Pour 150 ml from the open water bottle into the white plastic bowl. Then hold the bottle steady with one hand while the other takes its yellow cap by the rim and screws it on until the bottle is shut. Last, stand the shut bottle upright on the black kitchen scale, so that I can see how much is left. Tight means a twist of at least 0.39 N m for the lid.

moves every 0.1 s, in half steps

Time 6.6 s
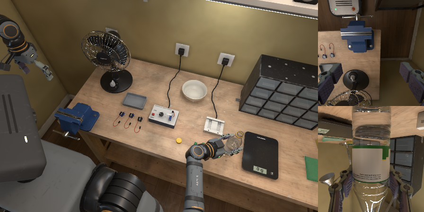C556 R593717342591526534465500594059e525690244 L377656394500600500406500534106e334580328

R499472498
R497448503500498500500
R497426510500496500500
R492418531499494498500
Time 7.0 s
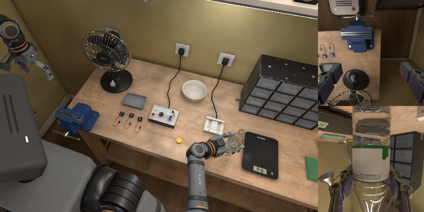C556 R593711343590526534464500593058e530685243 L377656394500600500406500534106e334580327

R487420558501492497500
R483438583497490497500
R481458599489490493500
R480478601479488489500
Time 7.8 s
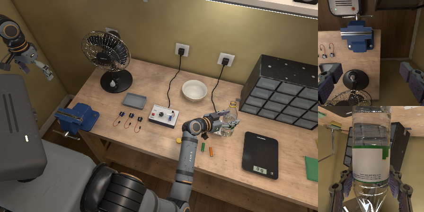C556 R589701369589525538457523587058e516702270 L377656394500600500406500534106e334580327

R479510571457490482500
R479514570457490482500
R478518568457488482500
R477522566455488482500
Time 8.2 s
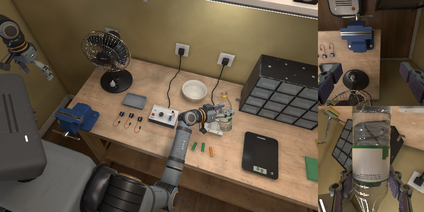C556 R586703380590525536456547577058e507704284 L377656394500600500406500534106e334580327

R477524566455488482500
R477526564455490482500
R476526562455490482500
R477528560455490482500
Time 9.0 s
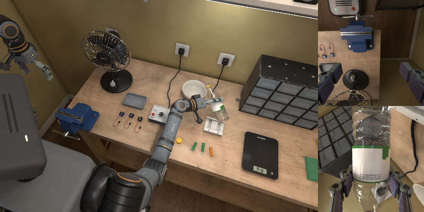C556 R580712401591524534463584539058e498699305 L377656394500600500406500534106e334580327

R482520545464494488500
R485514535471496489500
R488508526476496492500
R492504518483496494500
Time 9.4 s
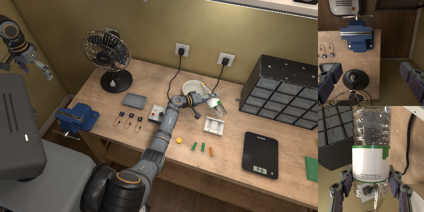C556 R577716408592524532468592522058e497695313 L377656394500600500406500534106e334580327

hold
hold
R499496498497500499500
hold
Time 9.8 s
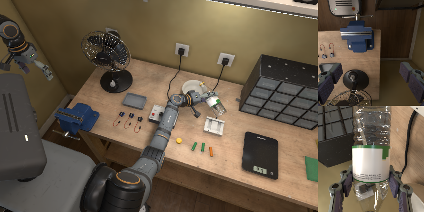C556 R577716409592524532469593518058e497694314 L377656394500600500406500534106e334580327

hold
R501506496489500493500
R502512493479500489500
R502512493472500482500
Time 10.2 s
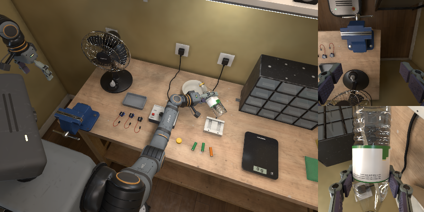C556 R577717409592523531472595514058e497693315 L377656394500600500406500534106e334580327

R502506493470500483500
R501496496473500484500
R499490496476500487500
R499486496481500490500
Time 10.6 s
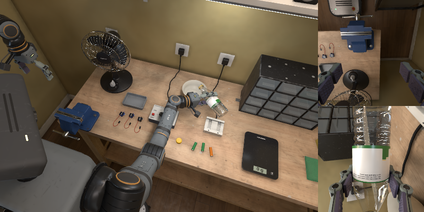C556 R577718408594519527480598499058e497692317 L377656394500600500406500534106e334580327

R499486496484500491500
hold
R499492498494500496500
R499492498497500497500
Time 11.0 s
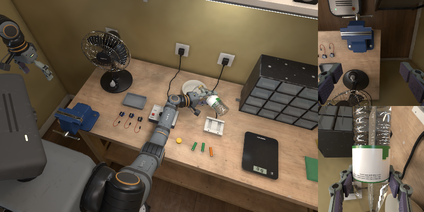C556 R577717409595517526484598492058e496691318 L377656394500600500406500534106e334580327

hold
R499494496497500499500
R501494496497500499500
hold
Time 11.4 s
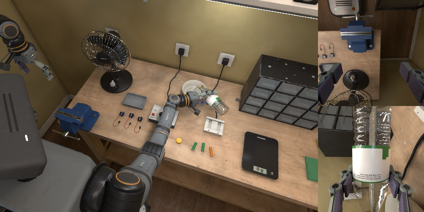C556 R577716409595517526485598491058e496691318 L377656394500600500406500534106e334580327

R501494496497500497500
hold
R499494496
R499494496497500499500
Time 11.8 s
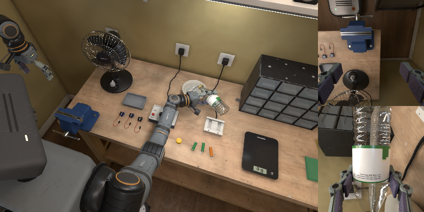C556 R577716409595516526486598489058e496691318 L377656394500600500406500534106e334580327

hold
R499494496497500499500
hold
R499494498497500499500
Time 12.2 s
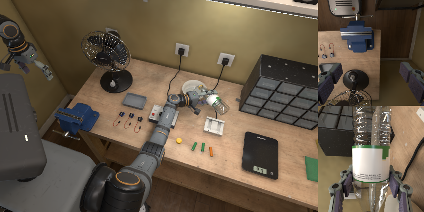C556 R577716409595516526487598488058e496691318 L377656394500600500406500534106e334580327

hold
hold
R499496496499500498500
hold
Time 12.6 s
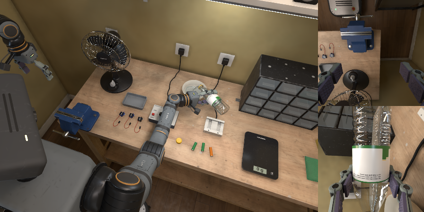C556 R577715409595516525487598487058e496690318 L377656394500600500406500534106e334580327

R499494496497500499500
R501494496497500499500
hold
hold
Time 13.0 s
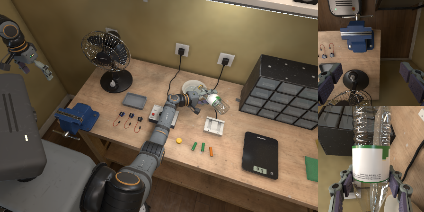C556 R577715409596515525488598486058e496690318 L377656394500600500406500534106e334580327

R499496496499500498500
R499496498
R499496498497500499500
hold
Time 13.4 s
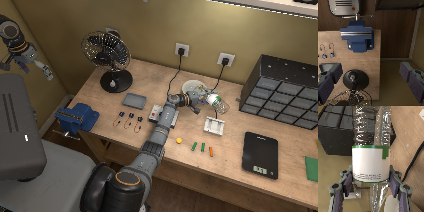C556 R577715409596515525489598486058e496690319 L377656394500600500406500534106e334580327

hold
R499494496
R499494496499500498500
hold
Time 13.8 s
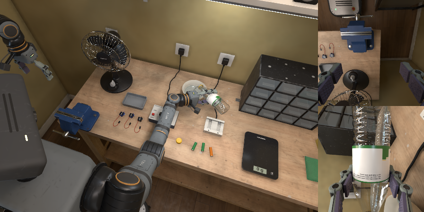C556 R577715409596515525489598485058e496690319 L377656394500600500406500534106e334580327

hold
hold
hold
hold
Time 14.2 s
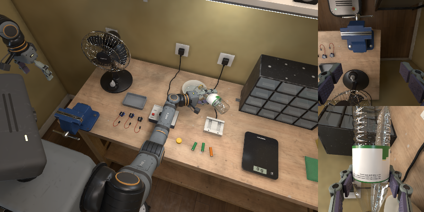C556 R577715409596514525489598485058e496690319 L377656394500600500406500534106e334580327

hold
R501496496
hold
R501496496498500501500
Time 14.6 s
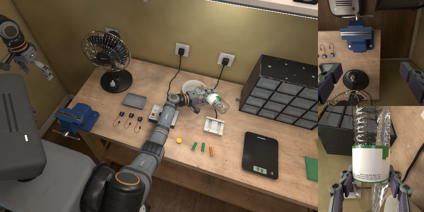C556 R577714409596514525489598485058e496690319 L377656394500600500406500534106e334580327

hold
R501502496503500503500
R501506496510500505500
R501514496521500510500
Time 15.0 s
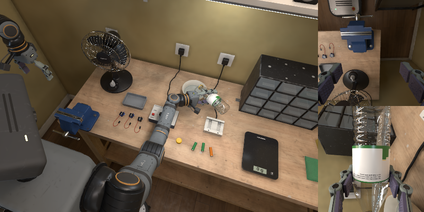C556 R577715409596515525488598486058e496690318 L377656394500600500406500534106e334580327

R501518496526500514500
R501516496532500518500
R501510496533500520500
R499504498525500516500
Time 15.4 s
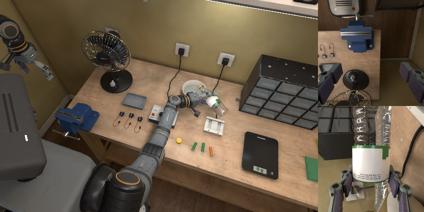C556 R577718409594519528479598501058e497692317 L377656394500600500406500534106e334580327

hold
hold
hold
hold
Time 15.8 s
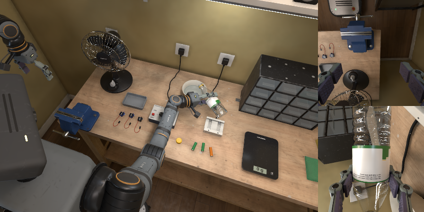C556 R577718409593522529475597507058e497692316 L377656394500600500406500534106e334580327

hold
R501496496
hold
hold
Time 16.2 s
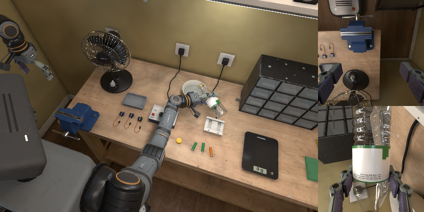C556 R577718409593522529475597507058e497692316 L377656394500600500406500534106e334580327

hold
hold
hold
hold
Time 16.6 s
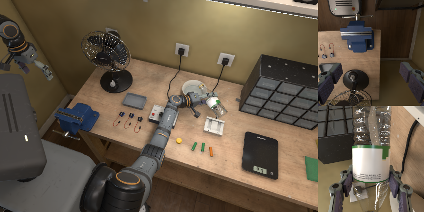C556 R577718409593522529475597507058e497692316 L377656394500600500406500534106e334580327

hold
hold
hold
hold
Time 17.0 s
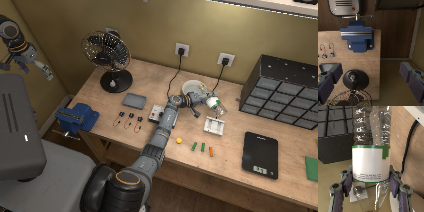C556 R577718409593522529475597507058e497692316 L377656394500600500406500534106e334580327

hold
hold
hold
hold
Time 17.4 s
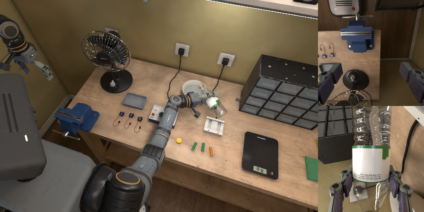C556 R577718409593522529475597507058e497692316 L377656394500600500406500534106e334580327

hold
hold
R499494496 L499494496
R499482496e501482504 L499482496e507482502
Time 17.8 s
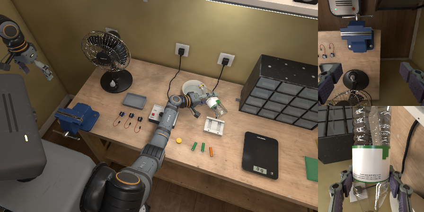C556 R577718409593522529475597507058e497692316 L377656394500600500406500534106e334580327

R499464496e501464504 L499464496e505464502
R501444497e502446506 L501446496e507446502
R501430496e501440504 L501432496e511436500
R501428496e501438504 L501430496e511434500
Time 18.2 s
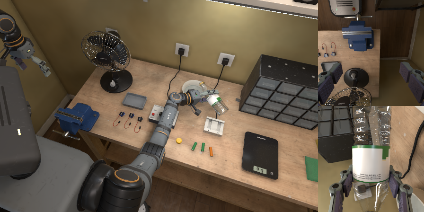C556 R577711409593522529475597507058e497686316 L377649394500600500406500534106e334574327

R501432496e501438504 L499432496e509436501
R501438496e501438504 L499438498e508438504
R499438498e502438506 L499440498e506440504
R499438498e502438506 L499440498e506440504
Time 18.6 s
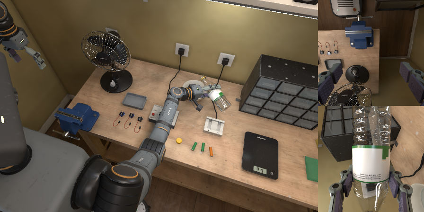C556 R577701408593522529475597507058e497677316 L377639394500600500406500534106e334564327

R499442498e502438506 L499444496e504442505
R499454496e503438508 L499456496e499448509
R501472496 L501472496
L501488496
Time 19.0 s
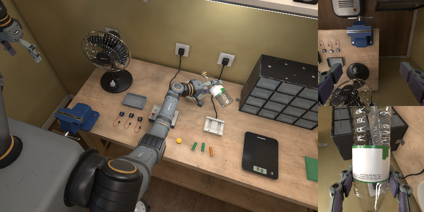C556 R577694409593522529475597507058e497668316 L377632394500600500406500534106e334556327

hold
hold
hold
R499494496
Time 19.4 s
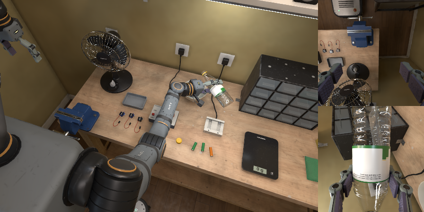C556 R577694409593522529475597507058e497668316 L377631394500600500406500534106e334555327

hold
R492496496501500502500
R485500499503500509500
R471502502504498518500
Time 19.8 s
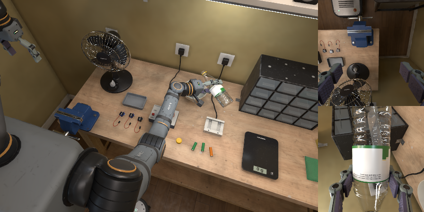C556 R576694409593523529474596508058e496668316 L377631394500600500406500534106e334555327

R457502505507494525500
R447504507510492533500
R437506508512490538500
R433506510513488542500 L501506497502500495500
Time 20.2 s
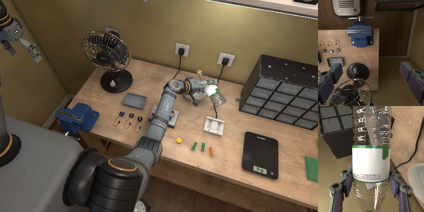C556 R569695410587536534458590511058e493671313 L377631394500600500406500534106e334555327

R428508512512486545500 L507520502504502488500
R426506512512484545500 L515538505507506478500
R424506513514484544500 L522554509511510471500
R424506513514482544500 L534568511512516464500
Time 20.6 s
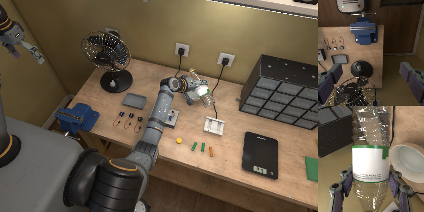C556 R557696412573553543437576513058e490673310 L379636395509600502407508536106e326563329

R424506513516480543500 L548578510515522458500
R428506512515478541500 L565580508515526454500
R431506510514478538500 L577578506515528454500
R438506510514480533500 L581572507516528456500e470712528
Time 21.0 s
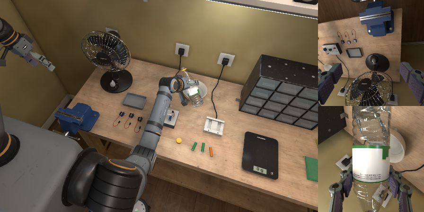C556 R545697414554564555420559511058e489676307 L388649398533594507417526549106e312593335

R443506508514480531500 L583564506517528460500e497732527
R447504507513480529500 L584558508518526462500
R447504507513480529500 L587556511520524461500
R441504509515478531500 L598560513521526458500
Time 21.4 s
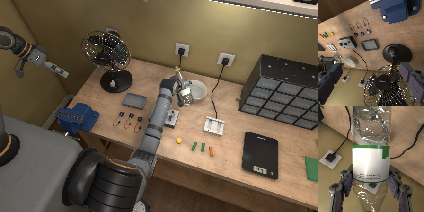C556 R535699416536567565410544505058e489677304 L401660400555583508433538563106e313629339

R436504511518474532500 L612566516523528453500
R429506511519472534500 L622570519525530452500
R427506510521470533500 L626574520528530454500
R427504510521468533500 L628574519528528456500
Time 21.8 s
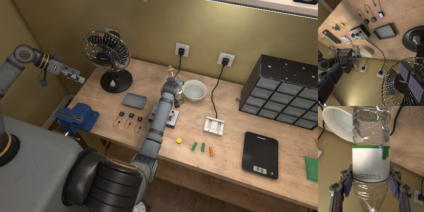C556 R524699418515565575404527496058e489679300 L419671403575565507455543578106e333662337

R427504510522466532500 L628576517529526457500
R427504510522466530500 L626576513530524459500
R425504510524466530500 L626576513533522462500
R424504509525466527500 L626576513536518464500
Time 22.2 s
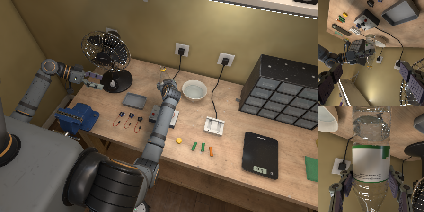C556 R512700421490555583403512480058e490680297 L439683406589545504477538590106e358679332

R424504509525466527500 L625576516540514464500
R426502508526466525500 L620580520541508468500
R431502508525466523500 L612584527545502471500
R437502508524468519500 L601592538545492477500
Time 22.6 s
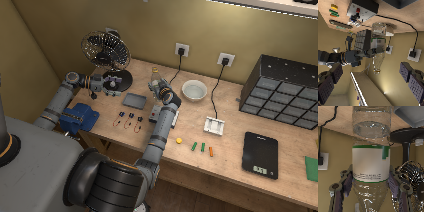C556 R500701422468541586407503464058e491680297 L459696410596526505490520597106e378682330

R445502507521472516500 L594596547541486485500
R455502504517478513500 L596586548531484493500
R465500502514484510500 L601566544521486499500
L606544534
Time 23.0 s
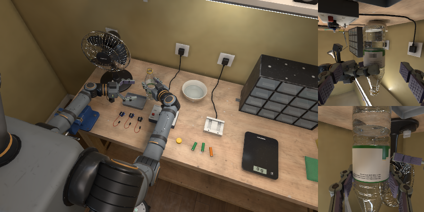C556 R492702424454528584413500452058e491679299 L476710417598516514485502599106e392679335

L601528525
L585518518
R497498497500498500500 L567512514
L545508511
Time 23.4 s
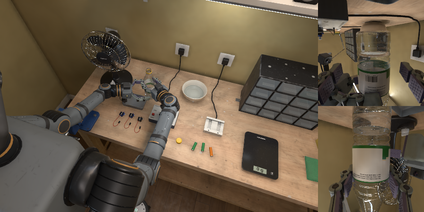C556 R491702424452526584413500450058e491679300 L491714421597516516483500599106e402670345

R497496497 L528506507
L512502504
L504500501501498502500
hold
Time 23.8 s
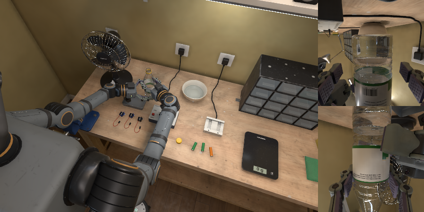C556 R491702424451526583414500449058e491679300 L495715422597517517483500598106e405666349

L497496497
hold
hold
L497496497500500500460
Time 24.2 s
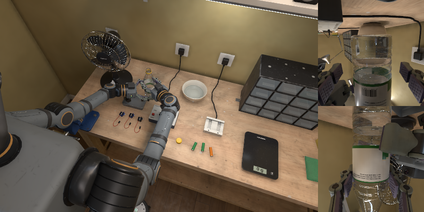C556 R491702424451526583414500449058e491679300 L495715422597517518482500598106e405666349

L497496497500500500460
L497494497500500500460
hold
L496494495500500500460
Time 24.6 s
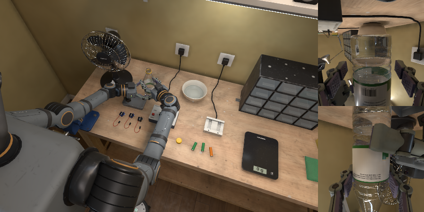C556 R491702424451526583414500449058e491679300 L495715422597518518482500598085e405666349

L496496495500500500460
L498496494500500500460
L498496494500500500460
L499496496500500500490
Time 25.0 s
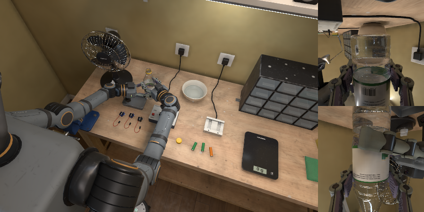C556 R491702424451527583414500449058e491679300 L495715422597518517482500598059e405666349

L499496496500500500490
L499496496500500500490
hold
hold
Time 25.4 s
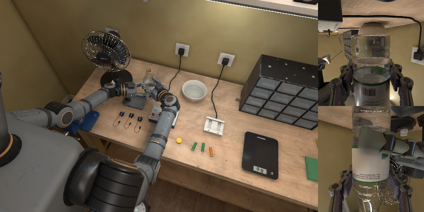C556 R491702424451527583414500449058e491679300 L495715422597517517483500598058e405665350

hold
hold
R497498499503500501540
R497498499503500501540
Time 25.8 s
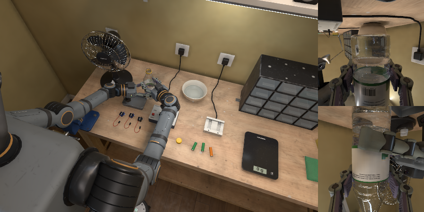C556 R491702424451527583414500449058e491679300 L495715422597518517483500598058e405665350

R497498499501502502540
R499498496500502500540
R499498496500500500533
hold
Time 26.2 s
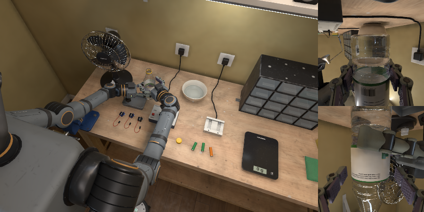C556 R491702424451526583414500450098e491679300 L495715422597518517482500598058e405665350

hold
hold
hold
hold
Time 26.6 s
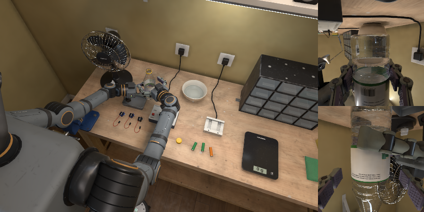C556 R491702424451526583414500449105e491679300 L495715422597518517482500598058e405665350

R500496494
R509492478
R523486458
R538476431
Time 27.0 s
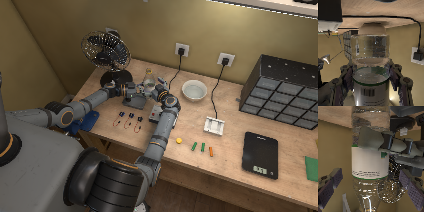C556 R492701421451526583414500449105e492680297 L495715422597518517482500598058e405665350

R551474411499498496500
R559486393491492486500 L498494494
R562504386480482473500
R561524388471474462500
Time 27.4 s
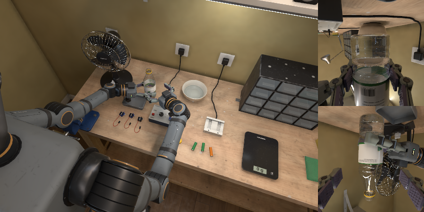C556 R501699406450532581415503447105e500682284 L495715422597518517482500598058e405665350

R557538394464470454500
R553546402460468449500
R552550404455470448500
R553548406455470446500
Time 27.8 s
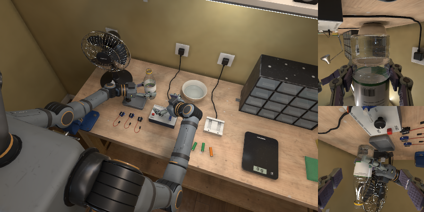C556 R510706390451560563427511432105e510680278 L495715422597518517482500598058e405665350

R554546408455472446500
R554546408454472444500
R552544411454472444500
R551544413454472444500
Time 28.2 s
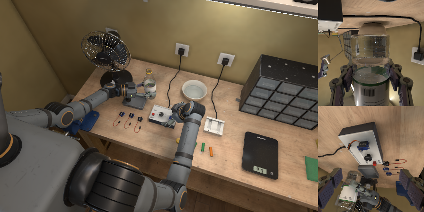C556 R519713376464585539442513419105e512678278 L495715422597518517482500598058e405665349

R548540416455472446500
R546538421456472450500
R542532427459474453500
R534526441464478460500
